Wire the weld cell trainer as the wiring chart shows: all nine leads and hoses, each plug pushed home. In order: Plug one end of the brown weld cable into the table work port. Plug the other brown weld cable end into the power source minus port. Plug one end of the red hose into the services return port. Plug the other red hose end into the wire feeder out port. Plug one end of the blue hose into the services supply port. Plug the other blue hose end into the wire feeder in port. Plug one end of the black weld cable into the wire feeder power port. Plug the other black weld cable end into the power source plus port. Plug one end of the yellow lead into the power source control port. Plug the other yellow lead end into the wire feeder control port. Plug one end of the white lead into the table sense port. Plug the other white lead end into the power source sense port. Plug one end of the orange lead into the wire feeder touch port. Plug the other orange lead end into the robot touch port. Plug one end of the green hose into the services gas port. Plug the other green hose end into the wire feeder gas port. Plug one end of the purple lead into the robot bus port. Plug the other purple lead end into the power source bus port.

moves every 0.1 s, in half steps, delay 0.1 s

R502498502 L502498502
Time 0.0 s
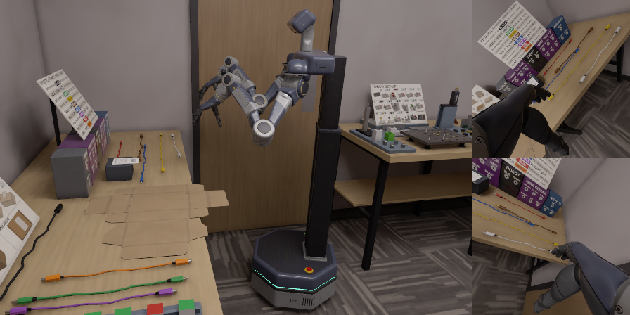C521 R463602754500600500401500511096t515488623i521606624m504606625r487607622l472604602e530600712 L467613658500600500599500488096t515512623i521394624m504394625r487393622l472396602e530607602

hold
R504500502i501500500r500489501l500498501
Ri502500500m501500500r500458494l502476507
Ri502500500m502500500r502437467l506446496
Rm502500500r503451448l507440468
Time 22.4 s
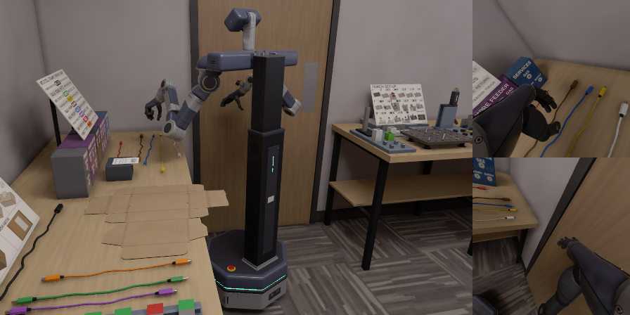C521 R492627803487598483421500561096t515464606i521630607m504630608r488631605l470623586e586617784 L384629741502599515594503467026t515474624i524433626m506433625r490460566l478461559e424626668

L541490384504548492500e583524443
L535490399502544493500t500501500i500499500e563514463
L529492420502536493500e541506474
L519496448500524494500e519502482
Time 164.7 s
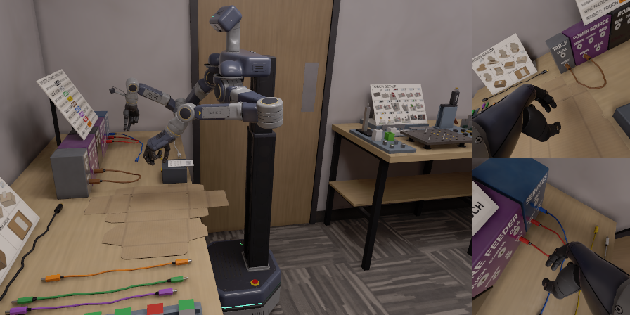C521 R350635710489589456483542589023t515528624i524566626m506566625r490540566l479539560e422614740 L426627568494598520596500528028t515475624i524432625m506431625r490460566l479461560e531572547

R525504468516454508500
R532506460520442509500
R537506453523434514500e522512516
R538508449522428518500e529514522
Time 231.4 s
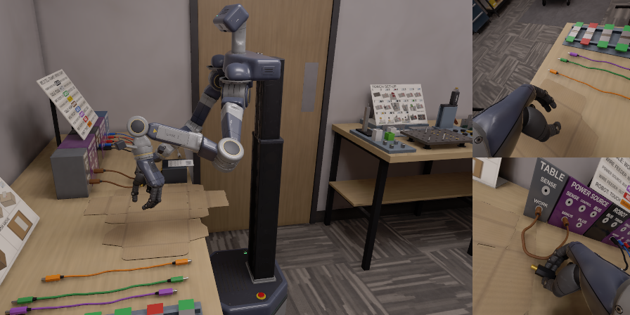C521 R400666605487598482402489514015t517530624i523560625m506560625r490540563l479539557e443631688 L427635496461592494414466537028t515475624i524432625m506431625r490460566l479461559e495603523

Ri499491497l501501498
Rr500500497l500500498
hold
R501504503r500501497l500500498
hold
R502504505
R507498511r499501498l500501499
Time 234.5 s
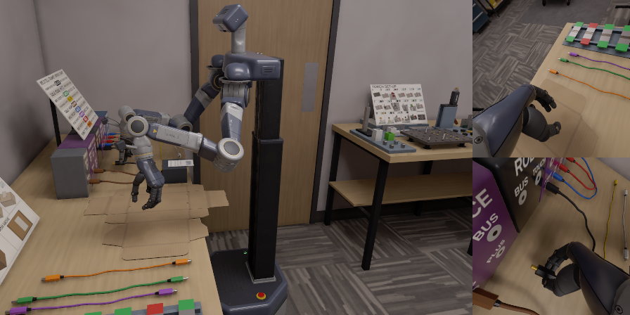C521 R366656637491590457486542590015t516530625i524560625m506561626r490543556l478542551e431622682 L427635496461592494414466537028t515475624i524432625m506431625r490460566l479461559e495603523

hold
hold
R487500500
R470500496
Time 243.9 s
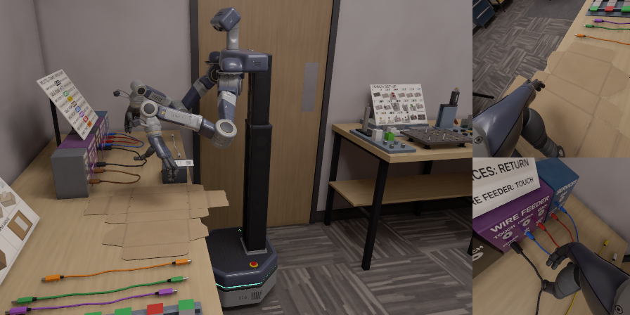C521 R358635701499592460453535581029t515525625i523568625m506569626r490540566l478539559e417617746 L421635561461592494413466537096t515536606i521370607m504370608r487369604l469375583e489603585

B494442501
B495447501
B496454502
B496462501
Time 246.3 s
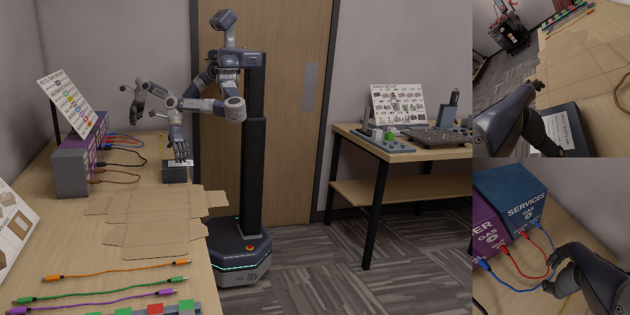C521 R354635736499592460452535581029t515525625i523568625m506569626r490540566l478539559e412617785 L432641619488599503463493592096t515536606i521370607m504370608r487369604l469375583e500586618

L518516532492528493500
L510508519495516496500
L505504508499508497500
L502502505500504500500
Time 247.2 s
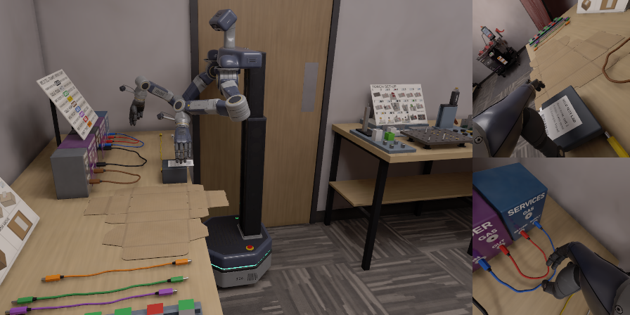C521 R354635736499592460452534581029t515525625i523568625m506569626r490540566l478539559e412617785 L435645625493600499482500598096t515536606i521370607m504370608r487369604l469375583e503584617

L479518499
L481524499
L487528500
L496528500e487508501
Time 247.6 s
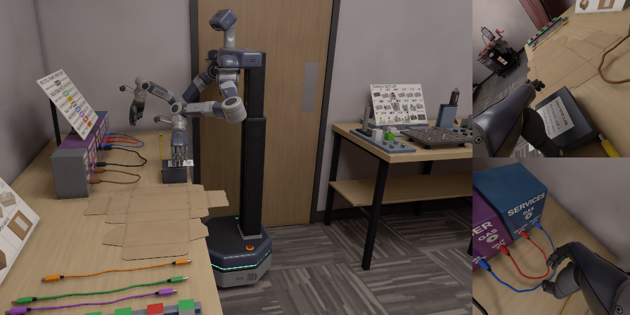C521 R353635736499592460452534581029t515525625i523568625m506569626r490540566l478539559e412617785 L431649624493600499482500598096t515536606i521370607m504370608r487369604l469375583e499587618

L500524500
L502518501
L501508503
hold
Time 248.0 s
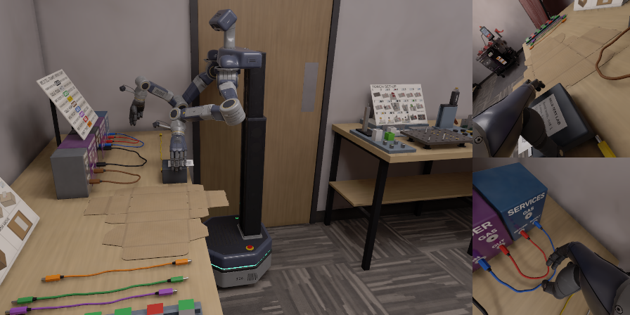C521 R354635736499592460452534581029t515525625i523568625m506569626r490540566l478539559e412617785 L430655624493600498482500598096t515536606i521370607m504370608r487369604l469375583e497588618

hold
Lt500496505i500505504m500505504r500505504l502504505
hold
Li500504504m500504504r500505504l502505505
Lt500497503i500503504m500504504r500504504l501505505
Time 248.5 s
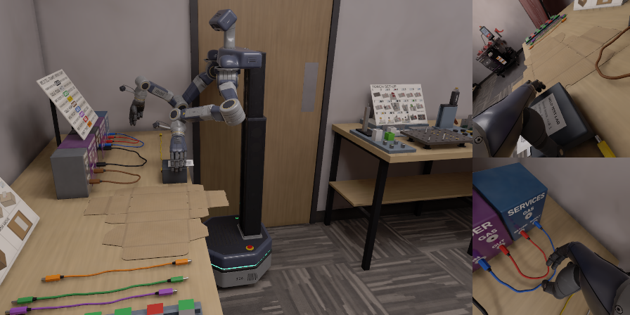C521 R354635736499592460452534581029t515525625i523568625m506569626r490540566l478539559e412617785 L430655624493600499482500598096t515533610i521374610m504373611r488373607l470378587e497589618

Lt500497502i500504503m500504504r500504504l501504504
Lt500497502i500506504m500505504r500504504
Lt500497502i500507505m500505504r500506504l500503503
Lt500497502i500504503m500506504r500506504l500504504
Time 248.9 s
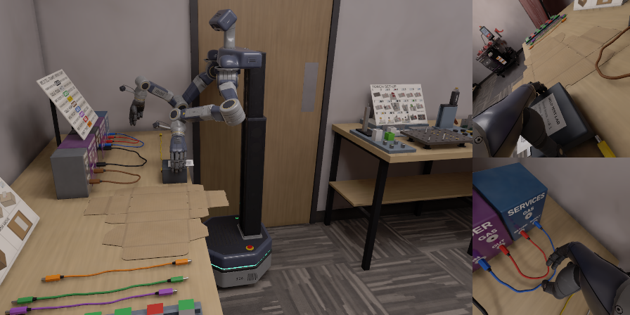C521 R354635736499592460452534581029t515525625i523568625m506569626r490540566l478539559e412617785 L430655624493600499482500598096t515530613i521379614m504378616r488378612l472383592e497589618

L501500503t500497502i500505504m500506504r500506504l500504504
Lt500497502i501500500m500506503r500505503l500505504
Lt500496502m500505503r500505503l500505504
Lt500496502m499500500r500505503l500504503
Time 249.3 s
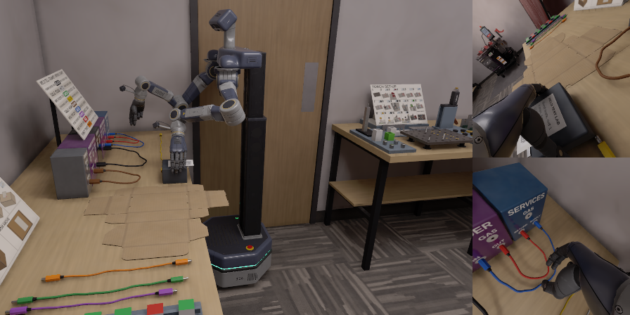C521 R354635736499592460452534581029t515525625i523568625m506569626r490540566l478539559e412617785 L430655624493600498482501598096t515525616i521382618m504385621r488385617l472388597e497589618

Lt500495503r499500500l500499499
Lt500496503m500500499r500500499
Lt500499501i500501501r500502501l500503502
Lt500487504i499508504m500506502r500503501l500501501
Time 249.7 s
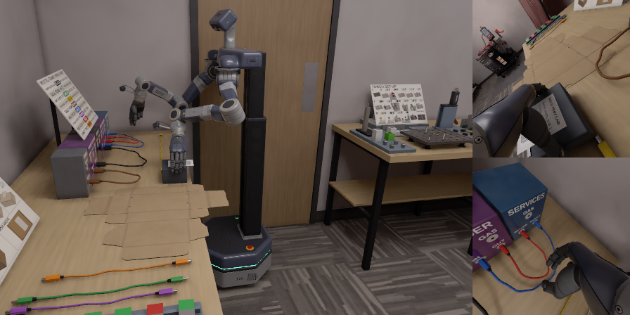C521 R354635736499592460452534581029t515525625i523568625m506569626r490540566l478539559e412617785 L430655624493600498483501598096t515521619i522382617m504385621r487385617l472389597e497589618

Lt501472506i499517506m500510503r500505502
Lt501460506i499522507m500513503r500508503l500501501
Lt501463505i499520506m500513502l501504502
Li499520506m500514503l501505503
Lr500509503l500502502
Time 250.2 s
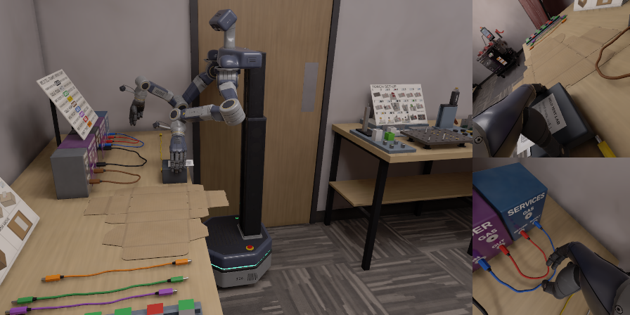C521 R354635736499592460452535581029t515525625i523568625m506569626r490540566l478539559e412617785 L430655624493600498483501598096t515516620i521385618m504387621r487386618l472390598e497589618

Ll500502502
L501500503502498501500
L501498503t500463505i500519506m500514502l500504503
L501494503l500503502
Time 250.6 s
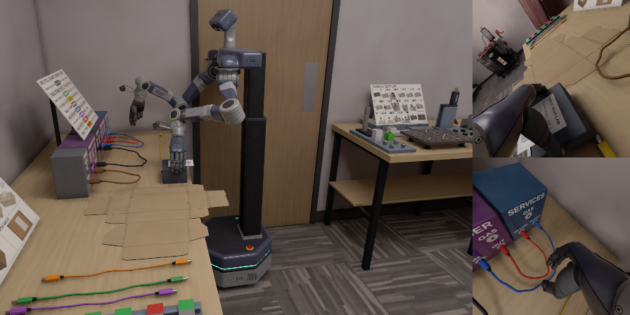C521 R354635736499592460452534581029t515525625i523568625m506569626r490540566l478539559e412617785 L430655624494600498483501598096t515517620i521386619m504387622r487387618l472391599e497589618

L501490503
L501486503
L495482502l499501500
L487480501501502503500
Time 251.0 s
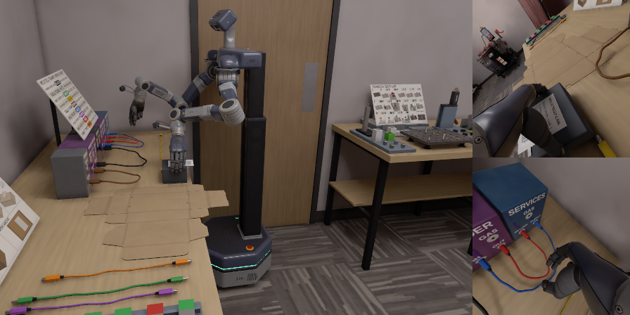C521 R353635736500592461452534581029t515525625i523568625m506569626r490540566l478539559e412617785 L430655624494600498483501598096t515516620i521385619m504387622r487387618l472392600e497589618

L475478497499504502500t500462504i500520506m501513502r501506502l500501501
L466480494499506502500
L462482494499508502500e470486495
L463468495500508500500
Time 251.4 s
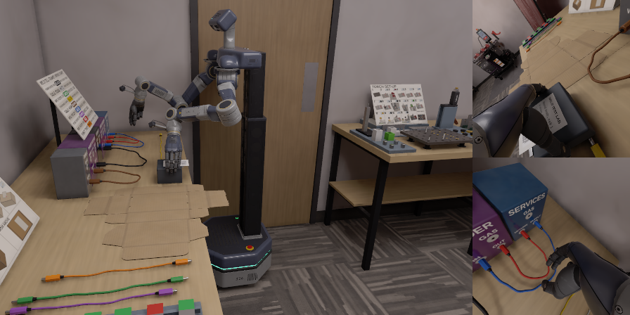C521 R353635736500592461452534581029t515525625i523568625m506569626r490540566l478539559e412617785 L424654623493600499486500599096t518515621i521384618m503386622r487386618l472392600e494589618

L465468498499510502500
R504498506 L470476500497512501500
L475484504498518499500
L476484506497524501500
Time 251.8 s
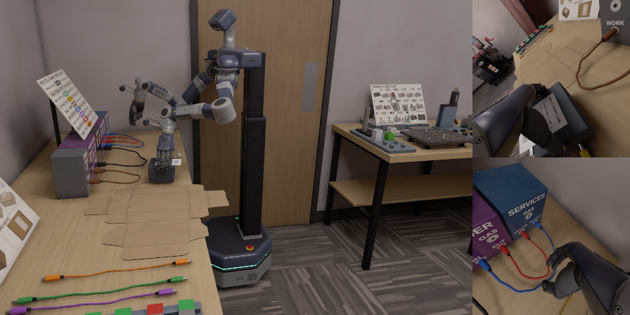C521 R353635736499592461452534581029t515525625i523568625m506569626r490540566l478539559e412617785 L416652622494600500495500600096t518515621i521384618m503386621r487386618l472392600e488587617

L479484509499526502500
L483484511500528500500e500482496
L483484511499528502500e500480496
L482484513499528502500e497482497
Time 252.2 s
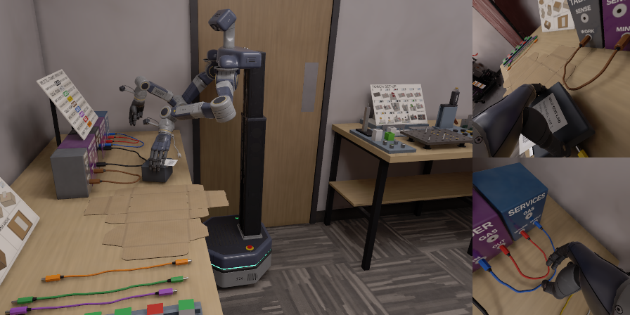C521 R353635736500592461452534581029t515525625i523568625m506569626r490540566l478539559e412617785 L411653623494600501516500599096t518515621i521384618m503386621r487386618l472392600e488584616

L481484512499528502500e496486499
L479482511497526501500e492488499
L475482514497520501500e484488498
L472484519499514502500e472492500
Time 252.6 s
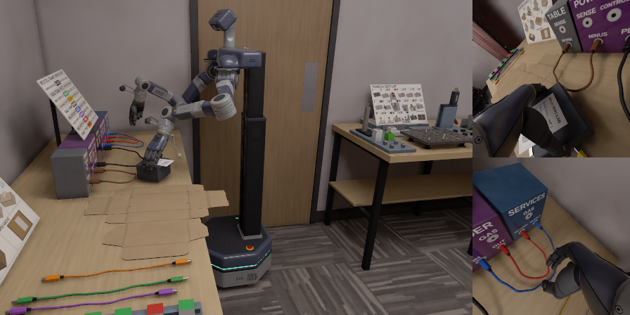C521 R353635736499592461452534581029t515525625i523568625m506569626r490540566l478539559e412617785 L406653625494600502535500594096t518515621i521384618m503386621r487386618l472392600e488582616

L467484520499510502500e467498503
L465482519499506502500e464500504
L466482522499504502500e459502506
L468482524499504502500e457500507
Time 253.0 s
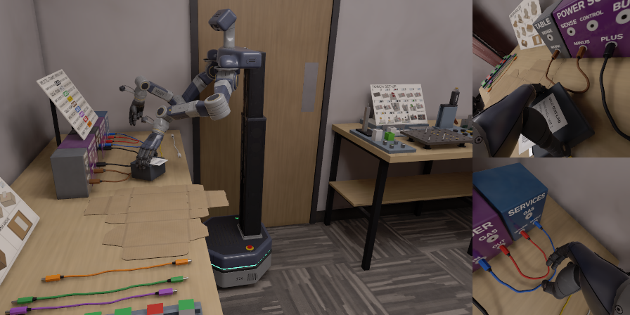C521 R353635736500592461452534581029t515525625i523568625m506569626r490540566l478539559e412617785 L399653629495600503541500591096t518515621i521384618m503386621r487386618l472392600e482582616

L466482524e456502509
L466482522499498502500e458504510
L466484522499496502500e455502511
L467482520499496502500e455500513
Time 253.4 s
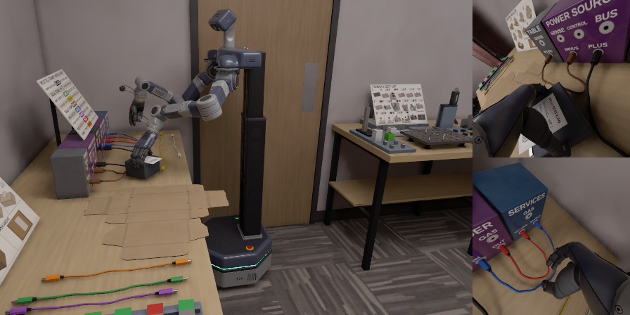C521 R353635736499592461452534581029t515525625i523568625m506569626r490540566l478539559e412617785 L391653633495600503541499591096t518515621i521384618m503386621r487386618l472392600e473584618

L466482511499494504500e457498514
L466482500499490504500e458500514
L465480491499486502500e460500515
L465480485499484504500e460500517
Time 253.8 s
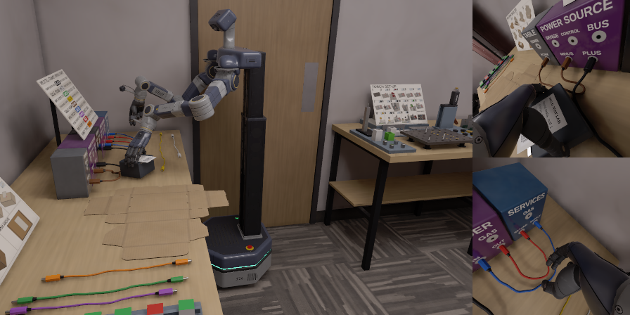C521 R353635736499592461452534581029t515525625i523568625m506569626r490540566l478539559e412617785 L383653635495600503535499593096t516515621i521384618m503386622r487385618l472391599e465584621

L466480483497480503500e462496516
L469484480497478503500e461498518
L473484480497474503500e463500518
L477484481497472503500e465502519
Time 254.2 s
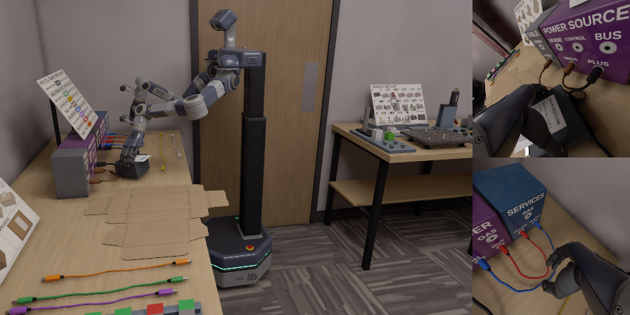C521 R354635736499592460452534581029t515525625i523568625m506569626r490540566l478539559e412617785 L377653632495600502522499598096t513515621i521385618m503386622r487385618l472390599e457585624

L485486484497474503500e468500518
L490492486497480503500e475500514
L493496485497486503500e481502512
L495500483e489500507
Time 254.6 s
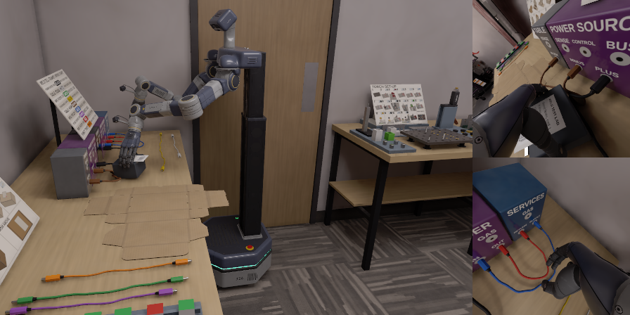C521 R354634736499592460452535581029t515525625i523568625m506569626r490540566l478539559e412617785 L375653631494600501507499600096t511516620i521385618m503386622r487385618l472391599e451586628

L495502483e490498505
Le495500502
hold
hold
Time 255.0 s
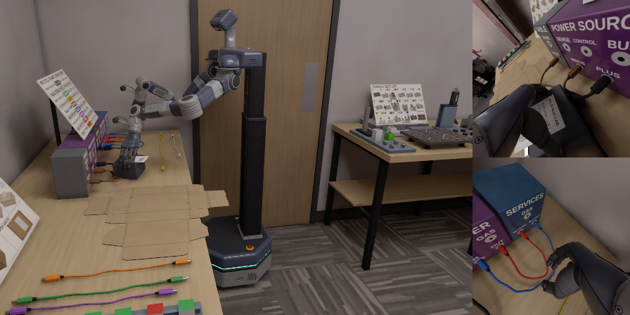C521 R354635737499592460452535581029t515525625i523568625m506569626r490540566l478539559e412617785 L375654632493600500505500600096t510516620i520385618m502386622r486385618l471391599e450587629

hold
L499494485
L502490488
L509486493
L514480497500500500500
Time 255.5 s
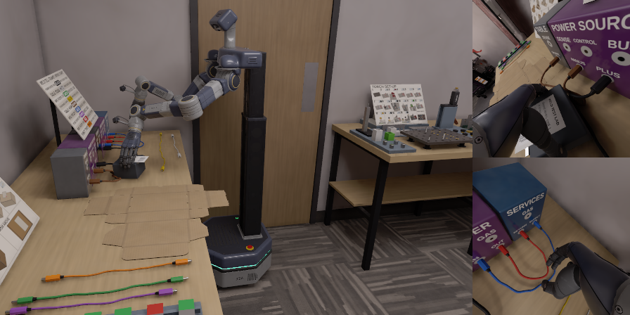C521 R353635736500592460452535581029t515525625i523568625m506569626r490540566l478539559e412617785 L375654632493600500505500600096t511516620i520385618m502386622r486385618l471391599e451587628

L523478500500502500500e512492490
L532476501500502500500e515492488
L537476503500502500500e518492487
L537478503498504499500e520490486
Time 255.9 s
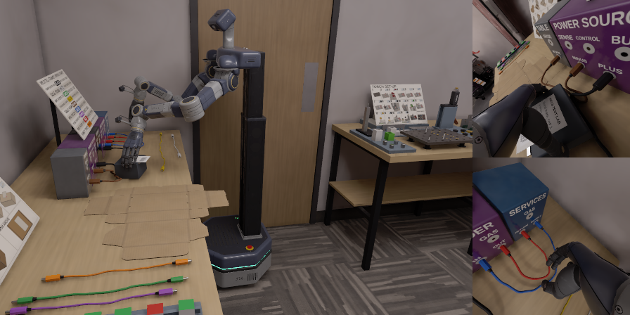C521 R353635735500592461452534581029t515525625i523568625m506569626r490540566l478539559e412617785 L378653632493600501508500600096t515515621i521385618m503386622r487385618l472392600e455587626

L536480501498504499500e519492488
L534482500498504499500e521494489
L528484500e516494491
L521484501498502499500e508494495
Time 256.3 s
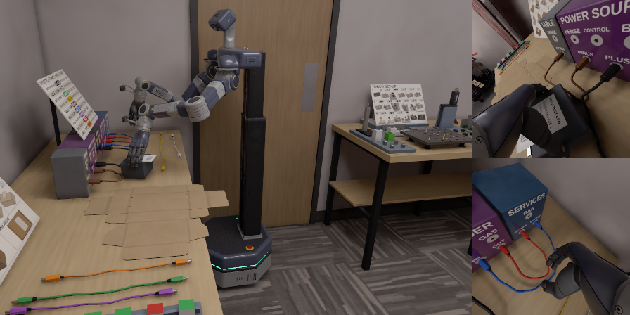C521 R353635736500592461452534581029t515525625i523568625m506569626r490540566l478539559e412617785 L385652633493600501511499599096t516515621i521384618m503386622r487385618l472392600e460587623

L515482501e503494497
Le501494498
L506482502
hold
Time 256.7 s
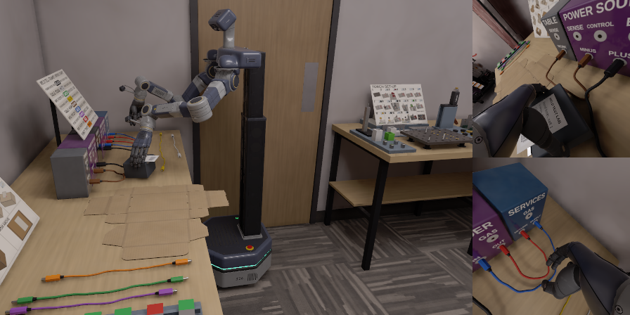C521 R353635736500592461452534581029t515525625i523568625m506569626r490540566l478539559e412617785 L388652633494600501512500599096t517515621i521384618m503386622r487385618l472392600e463587622

hold
hold
L510484497
L514484492499498502500e506494496
L520484486497494501500e508494495
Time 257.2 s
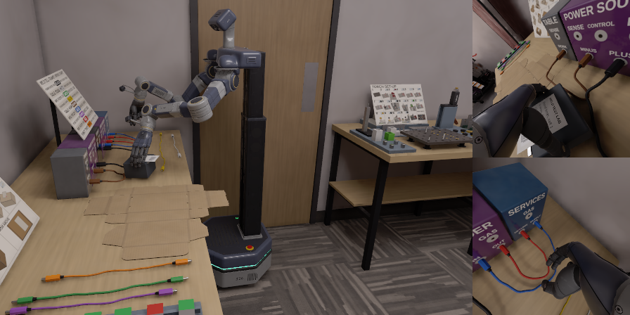C521 R353635736500592461452534581029t515525625i523568625m506569626r490540566l478539559e412617785 L388652632494600501512499599096t517515621i521384618m503386622r487386618l472392600e463587622

L523482485498492499500e510496495
L526482482498490499500e513496494
L527484484499490502500e512498496
L529484490499486502500e510498497
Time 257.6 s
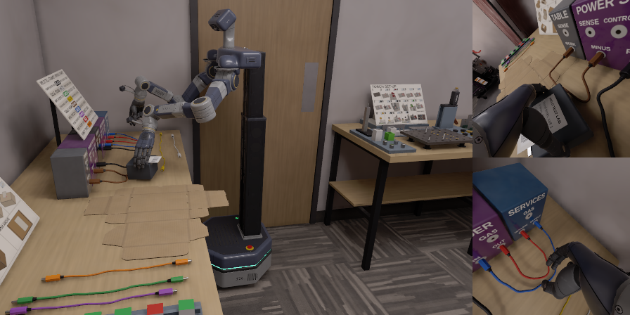C521 R353635736500592461452534581029t515525625i523568625m506569626r490540566l478539559e412617785 L392652628493600501506500600096t517515621i521384618m503386622r487386618l472392600e467587621

L531484497498484499500e504500500
L532484505498480499500e499504502
L531484509498478499500e497506503
L524484509500482500500e495502502
